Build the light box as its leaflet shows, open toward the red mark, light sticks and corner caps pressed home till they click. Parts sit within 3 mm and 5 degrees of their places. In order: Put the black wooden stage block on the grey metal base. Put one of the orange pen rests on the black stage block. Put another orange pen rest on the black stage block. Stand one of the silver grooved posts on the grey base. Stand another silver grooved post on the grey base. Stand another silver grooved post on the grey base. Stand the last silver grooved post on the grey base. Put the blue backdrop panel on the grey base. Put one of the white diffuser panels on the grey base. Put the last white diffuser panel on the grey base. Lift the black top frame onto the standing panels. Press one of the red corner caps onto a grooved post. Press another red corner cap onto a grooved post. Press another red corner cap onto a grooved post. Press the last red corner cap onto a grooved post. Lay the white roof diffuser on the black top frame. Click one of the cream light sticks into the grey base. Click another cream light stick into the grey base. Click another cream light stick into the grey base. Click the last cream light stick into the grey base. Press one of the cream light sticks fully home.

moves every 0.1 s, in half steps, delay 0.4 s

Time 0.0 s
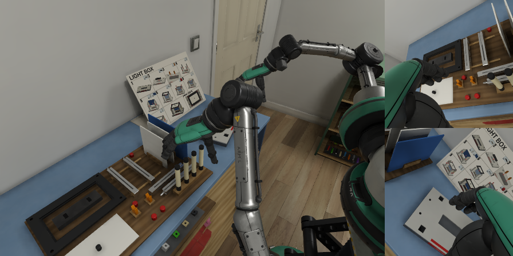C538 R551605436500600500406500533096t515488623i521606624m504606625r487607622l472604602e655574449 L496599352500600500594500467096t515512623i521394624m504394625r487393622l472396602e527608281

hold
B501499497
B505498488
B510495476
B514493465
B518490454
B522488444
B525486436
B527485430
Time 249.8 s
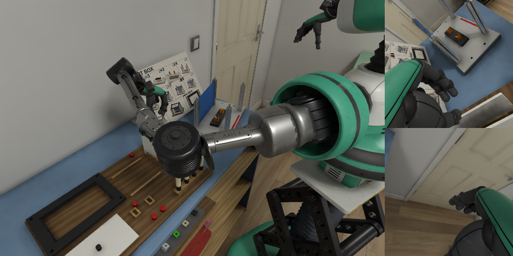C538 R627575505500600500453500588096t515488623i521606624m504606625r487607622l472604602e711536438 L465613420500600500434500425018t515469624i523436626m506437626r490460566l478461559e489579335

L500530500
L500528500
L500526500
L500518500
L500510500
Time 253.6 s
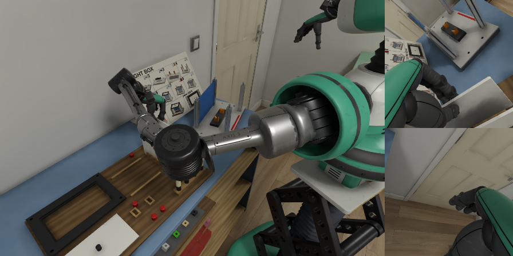C538 R627575505500600500453500588096t515488623i521606624m504606625r487607622l472604602e711536438 L464620420500600500434500425000t515462624i523448626m507447625r490458556l478458551e489581335

L511460512
L514446516
L515432519
L517424520
L521426521
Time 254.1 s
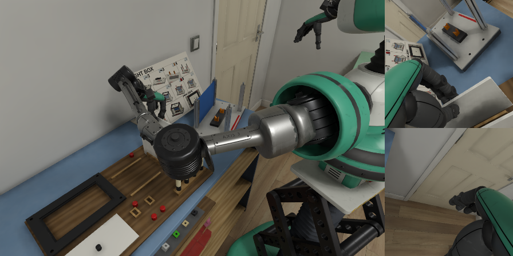C538 R627575505500600500453500588096t515488623i521606624m504606625r487607622l472604602e711536438 L465618421500600500434500425000t515462624i523448626m507447625r490458556l478458551e489581335

L525430522e496486528
L531438523500498500500
L540444526500496500500
L549452531501494498500
L557454535501494498500
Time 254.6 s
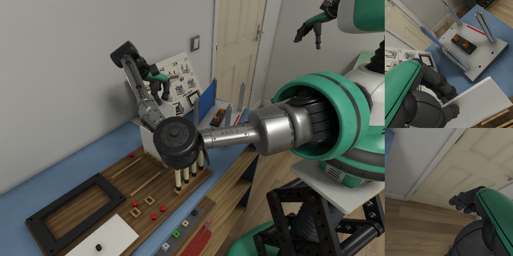C538 R627575505500600500453500588096t515488623i521606624m504606625r487607622l472604602e711536438 L469600426500600500434500425000t515462624i523448626m507447625r490458556l478458551e488580342

L557456535500494500500
L557458535502494501500
L556464539502494499500
L554472544501494498500
L554480551501494498500
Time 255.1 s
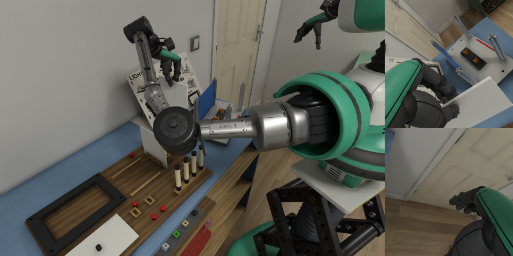C538 R627575505500600500453500588096t515488623i521606624m504606625r487607622l472604602e711536438 L481586434501600500437501422000t515462624i523448626m507447625r490458556l478458551e488578349

L552488557502494501500
L551496560502492501500e506496543
L551500562501492498500
L551500560502494499500
L552498559502494499500
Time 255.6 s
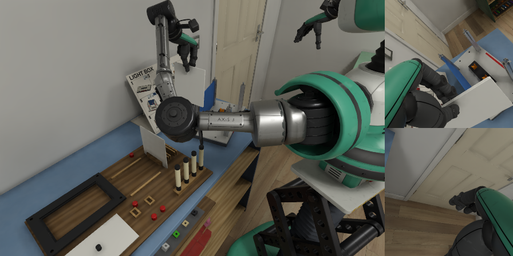C538 R627575505500600500453500588096t515488623i521606624m504606625r487607622l472604602e711536438 L496577445501600500442501419000t515462624i523448626m507447625r490458556l478458551e488577359

L550498558502492501500
L550498558502492501500
L551498560502494499500
L553500563502494499500
L551500562502492501500
